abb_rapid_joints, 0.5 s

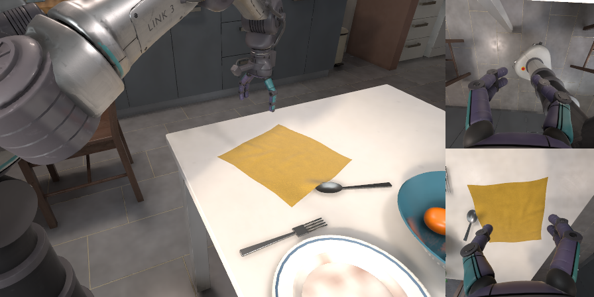R joints 118 16 6 60 -14 -58 -68, 437 -266 925, 0 0 -100, 43 90 0, 69, tips 0 -40 96, 8 40 97, -8 40 97. L joints 121 9 68 133 91 57 -16, 205 -5 943, 16 -10 -98, -73 -68 -5, 30, tips 0 21 96, 8 -20 97, -8 -20 97. Torso joints 324. Camera -131 -426 1220, 75 32 -58, 38 -92 -2
T_ROB_R: MoveAbsJ [118.1,15.7,5.6,60.1,-14.4,-58.5,-68.0], vmax, fine, tool0;
T_ROB_R: g_MoveTo 69.1;
T_ROB_R: Set_thumb [0.0,-40.5,96.2];
T_ROB_R: Set_index [7.6,40.0,96.9];
T_ROB_R: Set_middle [-7.6,40.0,96.9];
T_ROB_L: MoveAbsJ [121.5,9.0,68.0,132.8,91.5,57.1,-16.5], vmax, fine, tool0;
T_ROB_L: g_MoveTo 30.1;
T_ROB_L: Set_thumb [0.0,21.4,96.0];
T_ROB_L: Set_index [7.6,-20.0,96.9];
T_ROB_L: Set_middle [-7.6,-20.0,96.9];
Set_torso [323.7];

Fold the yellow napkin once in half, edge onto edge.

T_ROB_R: MoveAbsJ [118.8,15.7,5.6,60.1,-14.5,-59.1,-68.0], vmax, fine, tool0;
T_ROB_R: g_MoveTo 69.6;
T_ROB_R: Set_thumb [0.0,-40.7,96.2];
T_ROB_R: Set_index [7.6,40.2,96.8];
T_ROB_R: Set_middle [-7.6,40.2,96.8];
T_ROB_L: MoveAbsJ [122.1,9.5,68.8,132.7,92.8,57.5,-17.4], vmax, fine, tool0;
T_ROB_L: g_MoveTo 30.3;
T_ROB_L: Set_index [7.6,-20.3,96.9];
T_ROB_L: Set_middle [-7.6,-20.3,96.9];
Set_torso [271.9];
